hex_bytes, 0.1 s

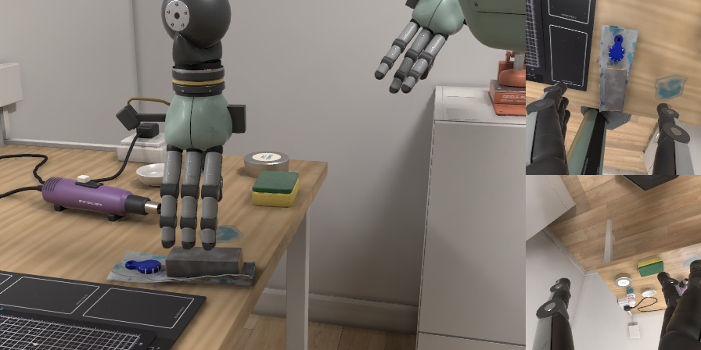R 243 170 1054, -32 93 19, -50 1 -87, 126, tips 0 -75 145, 23 102 129, 0 73 147, -23 103 129. L -75 279 727, 0 100 0, 13 0 99, 126, tips 0 76 145, 23 -74 147, 0 -74 147, -23 -74 147. Camera 366, 0 31 95, 100 1 0

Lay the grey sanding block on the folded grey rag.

7F68057E58008008000008008008008008008008008008008008008008028067E4800800800000800800800800800800800800800800800800
